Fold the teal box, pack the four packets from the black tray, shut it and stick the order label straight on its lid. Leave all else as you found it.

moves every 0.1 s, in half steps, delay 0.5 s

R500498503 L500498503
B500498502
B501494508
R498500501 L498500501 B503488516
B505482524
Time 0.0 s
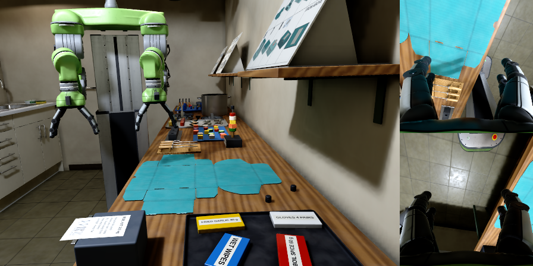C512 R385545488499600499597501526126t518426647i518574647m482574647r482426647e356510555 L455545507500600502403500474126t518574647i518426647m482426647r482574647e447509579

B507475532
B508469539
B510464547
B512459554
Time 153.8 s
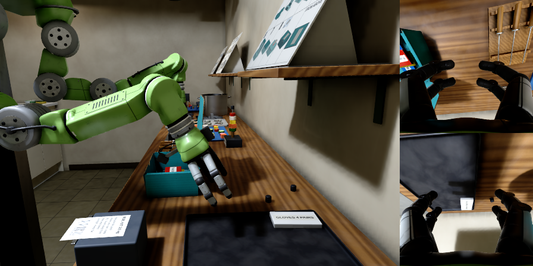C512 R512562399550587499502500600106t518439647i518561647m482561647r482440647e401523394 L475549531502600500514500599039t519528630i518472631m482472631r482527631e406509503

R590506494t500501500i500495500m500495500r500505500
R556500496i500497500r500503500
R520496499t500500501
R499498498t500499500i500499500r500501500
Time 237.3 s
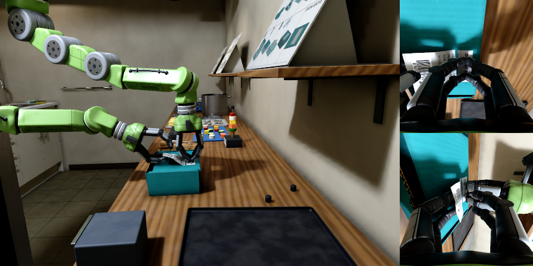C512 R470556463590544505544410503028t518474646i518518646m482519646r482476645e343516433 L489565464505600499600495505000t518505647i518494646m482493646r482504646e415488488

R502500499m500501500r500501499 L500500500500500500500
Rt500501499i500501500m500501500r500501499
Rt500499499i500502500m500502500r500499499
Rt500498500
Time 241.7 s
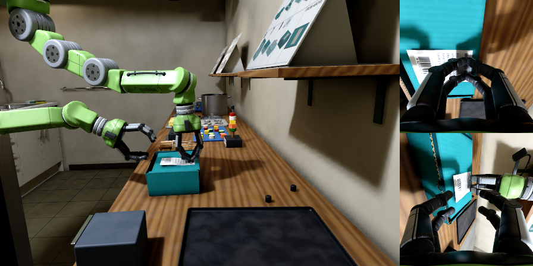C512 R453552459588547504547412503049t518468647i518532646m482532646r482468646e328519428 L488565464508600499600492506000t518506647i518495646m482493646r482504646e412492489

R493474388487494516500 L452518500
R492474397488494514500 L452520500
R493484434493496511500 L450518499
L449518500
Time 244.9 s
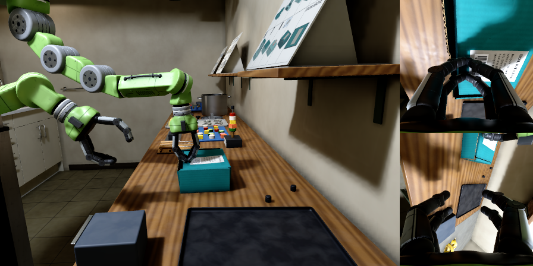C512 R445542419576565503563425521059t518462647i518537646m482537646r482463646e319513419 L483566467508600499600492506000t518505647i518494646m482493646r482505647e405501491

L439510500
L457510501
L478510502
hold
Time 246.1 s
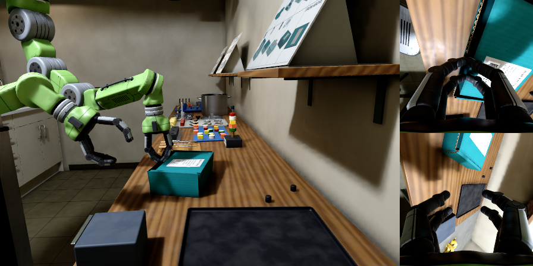C512 R445542419576565503563425521059t518462647i518537646m482537646r482463646e319513419 L463562466507600498600493506000t518505647i518494646m482494646r482505647e388512494

L464462596497474492500t500502500i500497500m500497500r500503500
L465462597498474494500t500507500i500492500m500492500r500508500
L466464596499472493500t500502500i500497500m500497500r500503500
L465464594498472491500t500507500i500492500m500493500r500507500
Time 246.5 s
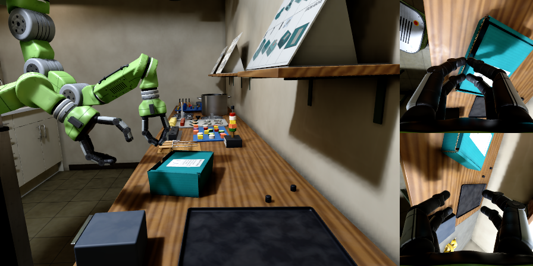C512 R445542419576565503563425521059t518462647i518537646m482537646r482463646e319513419 L459552477511599498598490516002t518510647i518491646m482491646r482508646e384513498

L467468590499476493500t500511500i500489500m500489500r500511500
L478478559499484496500t500515500i500484500m500485500r500516500
Lt500517500i500483500m500483500r500518500
hold
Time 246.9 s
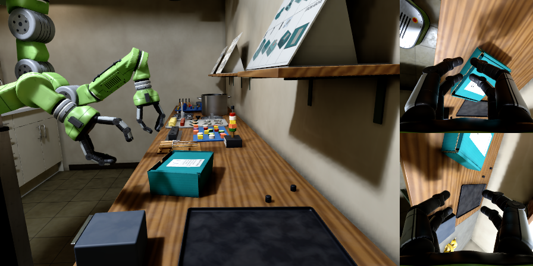C512 R445542419576565503563425521059t518462647i518537646m482537646r482463646e319513419 L452544496517599498593485534014t518515647i518485646m482485646r482515646e374515506

L499500498i500493500r500507500
Lt500499500i500500501m500500501r500499500
L518502481503508500500i500502500m500502500
L548508449504522499500t500495499i500508499m500508499r500492499
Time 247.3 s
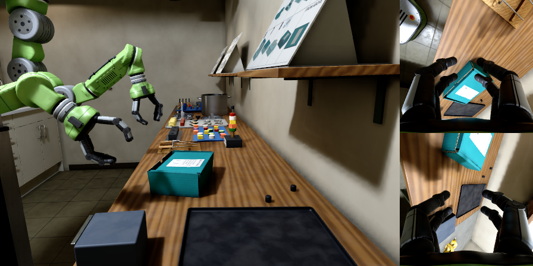C512 R445542419576565503563425521059t518462647i518537646m482537646r482463646e319513419 L447539511522598499586481547041t518529647i518472646m482472646r482528647e367515511

L573516424504530499500t500498500i500503500m500503500r500498500
L579522416503534498500t500495500i500505500m500505500r500495500
L582522414505534496500t500490500i500504500m500504500r500491500
L584520415505534496500t500489500i500505500m500505500r500495500
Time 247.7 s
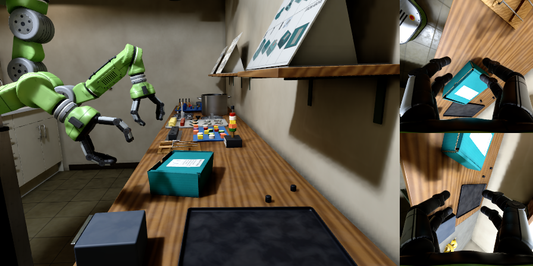C512 R445542419576565503563425521059t518462647i518537646m482537646r482463646e320513419 L448540511521598499586481547057t518536647i518464647m482464647r482536647e367515511

L584518415503534495500t500488500i500509500m500509500r500492500
L582520414503534495500t500495500i500511500m500511500
L581522410503534495500t500495500i500512500m500511500r500490500
L583526411503534495500t500495500i500507500
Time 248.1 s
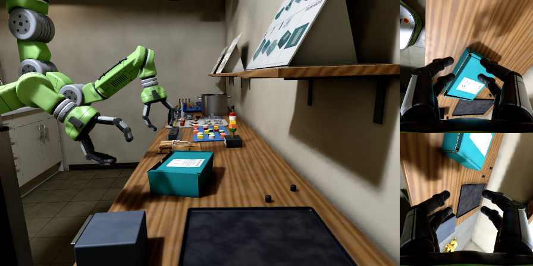C512 R445542419576565503563425521059t518462647i518537646m482537646r482463646e320513419 L463544496521598498594480527046t518531646i518469646m482470646r482531646e379514507

L576528419503530495500i500505500m500505500r500495500
L568528425503528495500t500495500i500505500m500505500r500495500
L547532440502520496500t500495500i500505500m500504500r500495500
L522540460501510494500t500495500i500505500m500505500r500495500
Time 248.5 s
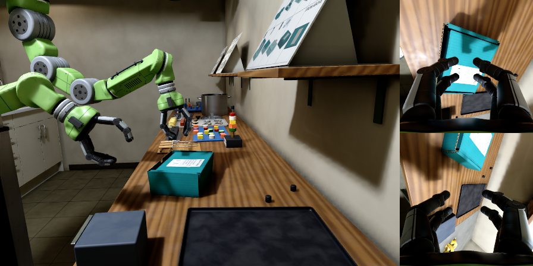C512 R445542419576565503563425521059t518462647i518537646m482537646r482463646e319513419 L481548478521598496598479503024t518519646i518479646m482480646r482522646e394509499

L504544479499504496500t500495500i500505500m500505500r500495500
L498540491t500495500i500505500m500505500r500495500
L498530497t500495500i500505500m500505500r500495500
L497526500i500504500m500504500r500495500
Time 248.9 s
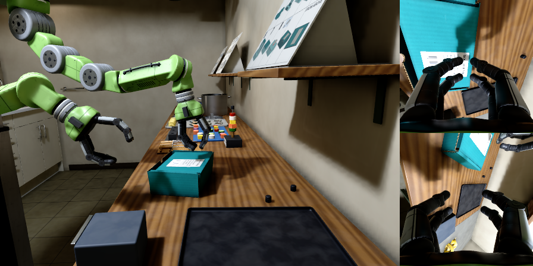C512 R445542419576565503563425521059t518462647i518537646m482537646r482463646e319513419 L496555461521598495596478482010t518513646i518487647m482487646r482514647e408497490

L498516501t500497499i500505498m500504498r500496498
Lt500493497i500510496m500509496r500490496
Lt500491496i500511495m500510495r500489495
L497510502m500510496
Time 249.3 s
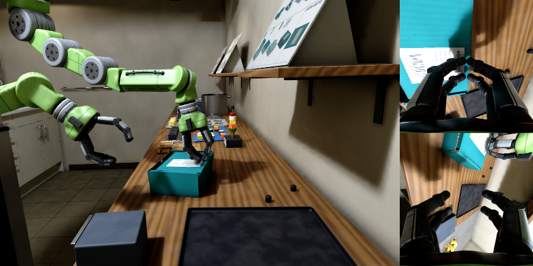C512 R445542419576565503563425521059t518462647i518537646m482537646r482463646e319513419 L498563457522597494595477479000t518507647i518492647m482492647r482509647e412491487

hold
hold
hold
L495514504
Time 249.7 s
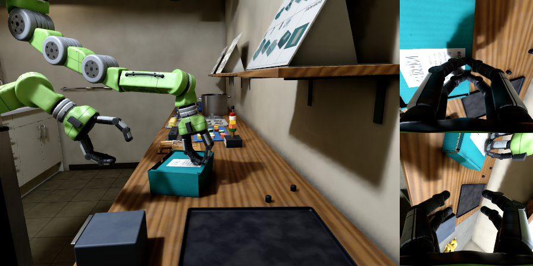C512 R445542419576565503563425521059t518462647i518537646m482537646r482463646e319513419 L498565457523597494595476479000t518506647i518495646m482495646r482507646e413490486

L497518505
hold
L495518504
hold
hold
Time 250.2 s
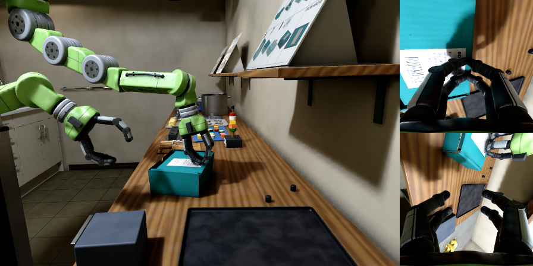C512 R445542419576565503563425521059t518462647i518537646m482537646r482463646e319513419 L498565457523597494595476479000t518506647i518495646m482495646r482507646e413490486

hold
L494482505
L493448511i500509497m500508497
L489426522498496501500t500495497i500507497m500505497r500493496
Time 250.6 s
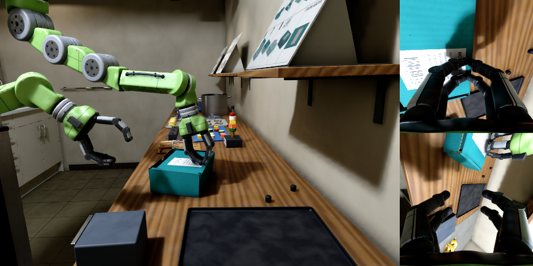C512 R445542419576565503563425521059t518462647i518537646m482537646r482463646e319513419 L499565457524597494595476479000t518506647i518495645m482496645r482507647e414489486

L472430538498490501500t500499499i500502499m500501499r500498499
L452446561497486502500t500508500i500492500m500492501r500507500
L440460579497482502500t500503500i500497500m500497501r500502500
L437470591497478505500t500507500i500492501m500492501r500507501
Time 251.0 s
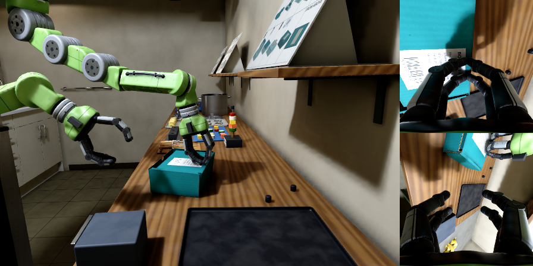C512 R445542419576565503563425521059t518462647i518537646m482537646r482463646e320513419 L498565457523597494595477479000t518506647i518495646m482495646r482507647e413490486

L440470594497478505500t500502500i500497500m500497500r500503500
L442470595497478505500t500507500i500492500m500492500r500508500e459530545
L441468596497478505500t500502500i500498500m500498500r500502500e462528543
L438468595497478505500t500506500i500493500m500493500r500506500
